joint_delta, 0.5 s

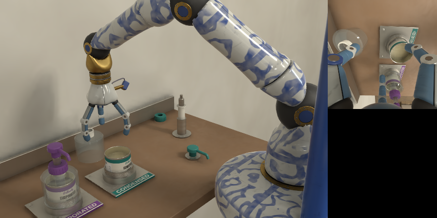R joints -35 42 -24 81 19 61 -145, 567 189 139, 0 1 -100, -89 45 0, 112, tips 0 -64 146, 55 32 147, -56 32 147. Torso joints 579. Base. Camera -289 762 615, 67 -64 -38, -70 -72 -3

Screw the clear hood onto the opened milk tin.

R620675542136492669448501t500500500i500500500m500500500
